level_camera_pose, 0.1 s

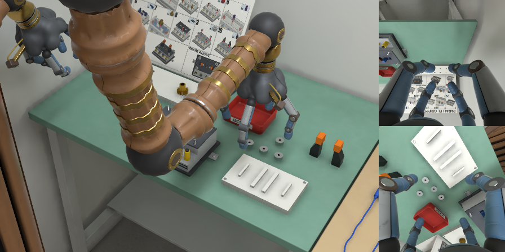R 179 985 1136, 0 100 0, -89 0 46, 151, tips 0 -86 179, 84 0 179, 0 84 179, -85 0 179. L -333 881 1279, 26 88 39, -94 33 -12, 50, tips 0 35 179, 35 0 179, 0 -35 179, -34 0 179. Base. Camera 1102, 0 66 75, 100 0 0
R545746534500600500411500546151t500500500i500500500m500500500r500500500 L417720570526588539406533488050t500500500i500500500m500500500r500500500 B500500500

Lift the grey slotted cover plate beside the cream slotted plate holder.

R540746535500600500419500559181t500484500i518500500m500518500r482500500 L417720570526588539406533488049t500500499
